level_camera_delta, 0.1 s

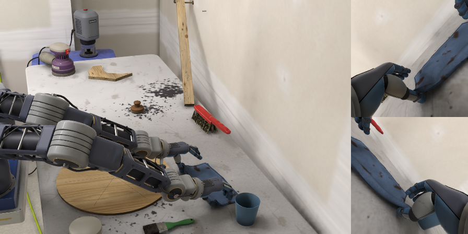R 154 867 1107, 41 89 21, 79 -46 41, 37, tips 13 15 104, 18 65 106, 3 65 106, -12 65 103. L 64 861 1291, 41 89 21, -79 46 -40, 65, tips 13 -6 107, 18 -84 106, 3 -83 107, -12 -84 104. Camera 1630, 1 46 89, 100 -2 0

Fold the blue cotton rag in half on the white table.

R500501500500500500507t500496500i500503499m500503499r501503499 L498507500500500501516t500528491i499496499m500493498r502494498
